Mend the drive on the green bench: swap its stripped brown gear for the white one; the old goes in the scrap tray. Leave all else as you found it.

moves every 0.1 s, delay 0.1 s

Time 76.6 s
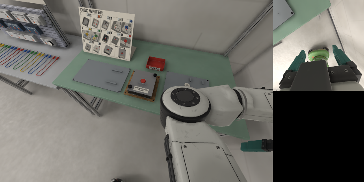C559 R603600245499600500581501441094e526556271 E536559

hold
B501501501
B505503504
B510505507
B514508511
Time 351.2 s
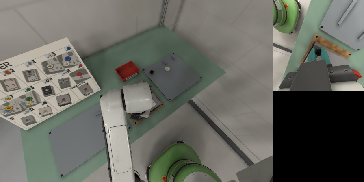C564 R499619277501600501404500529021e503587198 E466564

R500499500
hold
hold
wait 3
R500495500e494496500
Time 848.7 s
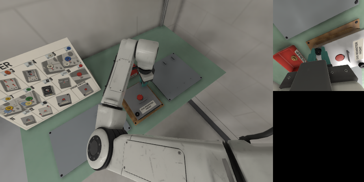C564 R508620322499600502527502404021e478574246 E466564

R500499500499542500500
R500499500499541500500
R500499500500541500500
R500499500500541501500
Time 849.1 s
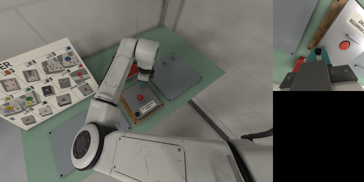C564 R508620322499600502467502405021e473566247 E466564

R501499500500542501500
R501499500500542500500
R500499500499541500500
R500499500499541500500
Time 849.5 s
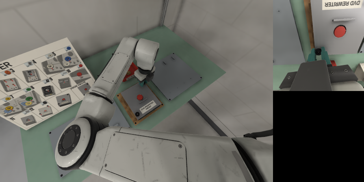C564 R507620322500600502420501440021e469559249 E466564

R500499500500542501500
R500499500500533501500
R500499500500517500500
hold
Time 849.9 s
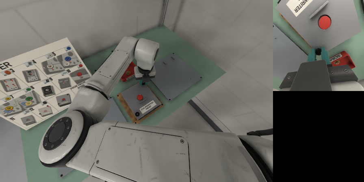C564 R507620323500600501400500491021e467553251 E466564

hold
R500500500500500500515
R500500500500500500512
hold
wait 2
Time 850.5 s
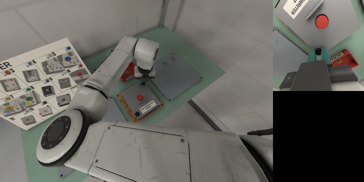C564 R507620323500600501400500495023e467552251 E466564

hold
hold
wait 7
R500499500500493500500
R500499500500481500500
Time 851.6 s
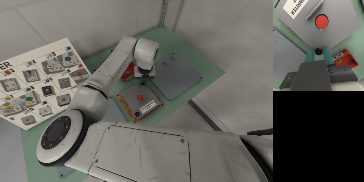C564 R507620323500600501400500494033e467552251 E466564

R501500500500471500500
R501500500501468500500
R500500500501468500500
R500500500500468499500
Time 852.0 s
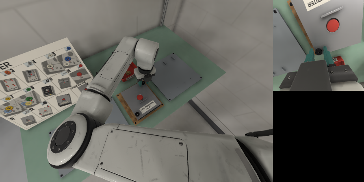C564 R507620323500600502410501456033e468556250 E466564

R500500500500475500500
R500499499500487500500
R500499499
hold
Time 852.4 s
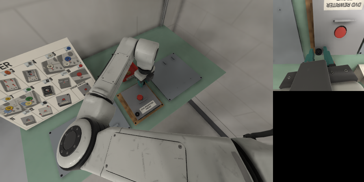C564 R507620322500600502427501432033e470560248 E466564

hold
R501500500
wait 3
R500499500500500500491
hold
hold
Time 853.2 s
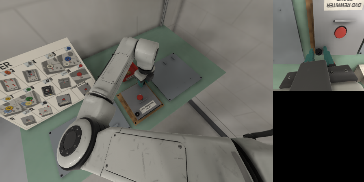C564 R508620322500600502427501432033e470560248 E466564

R500500500
R500500500500500500491
hold
hold
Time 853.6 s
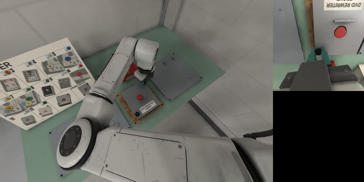C564 R507620322500600502427501432020e470560248 E466564

hold
R500500500500500500491
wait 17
R500500500500502500500
R500500500500506500500
R500500500500510500500
R501500500500510500500
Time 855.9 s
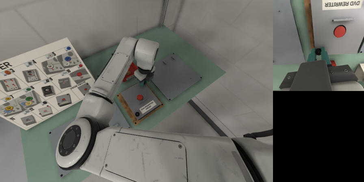C564 R507620322500600502423501436020e470560249 E466564

R501500500500508500500
R500500500500506500500
R500500500500504500500
R500500500500504500500
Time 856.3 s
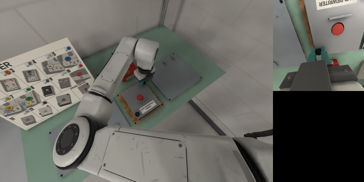C564 R507620322500600502417501444020e469559249 E466564

R500500500500504500500
R501500500500505500500
R501500500500505500500
R501500500500504500500
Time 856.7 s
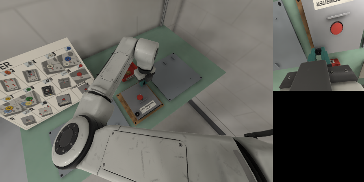C564 R507620322500600501415501448020e469558249 E466564

R500500500500498500500
hold
hold
hold
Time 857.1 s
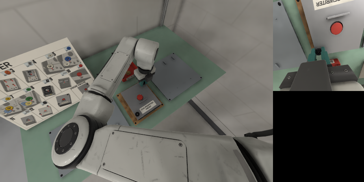C564 R507620322500600501415501447020e469558249 E466564

R500500500500500500500
R500500500500500500514
R500500500500500500513
hold
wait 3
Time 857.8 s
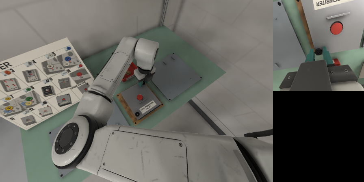C564 R507620322500600501415501447033e469558249 E466564

hold
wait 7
R500499500500496500500
R500499500500489500500
R501500500500483500500
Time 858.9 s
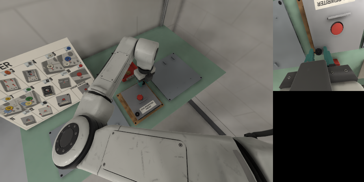C564 R507620322500600501417501444033e469558249 E466564

R501500500500485500500
R500500500500492500500
hold
hold
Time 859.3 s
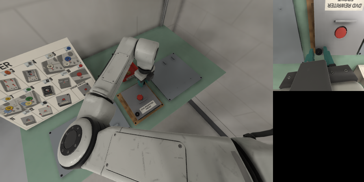C564 R507620322500600501428501431033e470561249 E466564

hold
R500499499
hold
hold
R500500500
hold
hold
R500500500500500500467
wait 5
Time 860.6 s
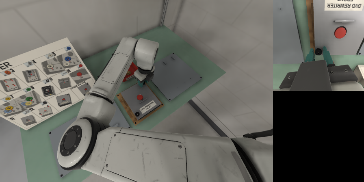C564 R507620322500600501428501431026e470561249 E466564

hold
hold
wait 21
R500499500500502500500
R500499500500506500500
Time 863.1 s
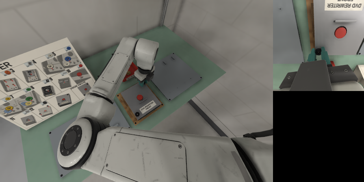C564 R507620322500600501428501431021e470561249 E466564

R500499500500510500500
R500500500500512500500
R500500500500512500500
R501500500500512500500
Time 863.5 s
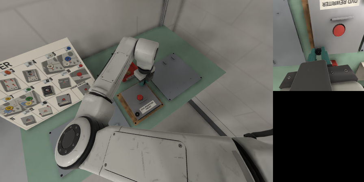C564 R507620322500600501420501439020e469559249 E466564

R501500499500510500500
R500500500500507500500
R500500500500505500500
R500500500500505500500
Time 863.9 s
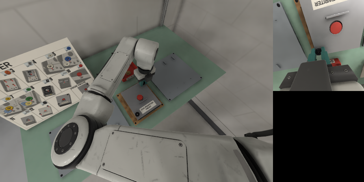C564 R507620322500600501413501450020e469558249 E466564

R500500500500505500500
R500500500500505500500
R500500500500499500500
hold
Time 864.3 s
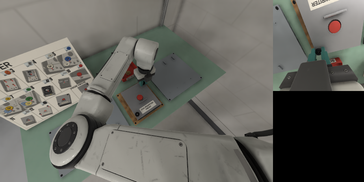C564 R507620322500600501411501455020e469557249 E466564

hold
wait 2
R500500500500499500515
R500500500500499500513
hold
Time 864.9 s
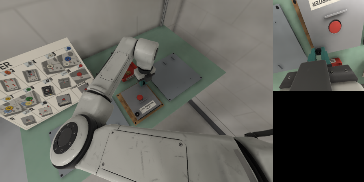C564 R507620322500600501412501453020e469557249 E466564

hold
hold
hold
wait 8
R500494500
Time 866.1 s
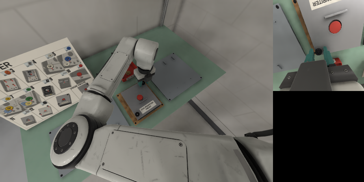C564 R507621322500600501412501452033e469558249 E466564

R500489500
R500482500
R500478501499500500540
R501471504499500500540
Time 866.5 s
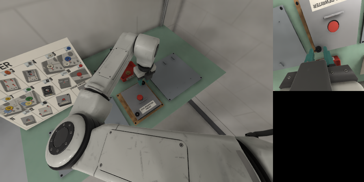C564 R507615323500600501412501452033e468556250 E466564

R502466507500500500540
R502464508500500500540
R501465509500500500540
R501468508500500500540
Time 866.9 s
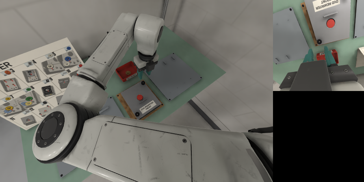C564 R508601325500600501412501452044e466549254 E466564

R501472507500500500540
R502478506500500500537
R501482505
R501486504e498486506
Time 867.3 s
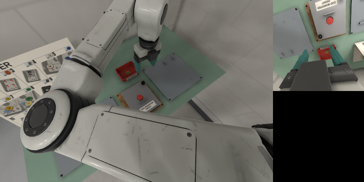C564 R508590328500600501412501452076e465543258 E466564

R501490503e497484504
Re498489502
hold
hold
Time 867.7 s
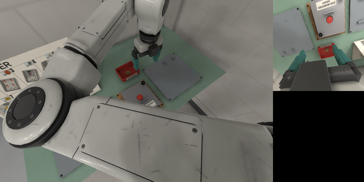C564 R508587329500600501412501452094e465538260 E466564

hold
hold
hold
hold
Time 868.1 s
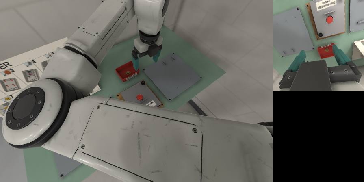C564 R508587329500600501412501452094e465538260 E466564

hold
hold
hold
hold
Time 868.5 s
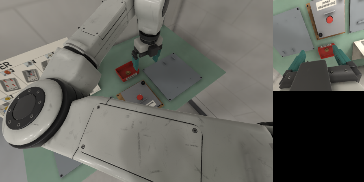C564 R508587329500600501412501452094e465538260 E466564

done
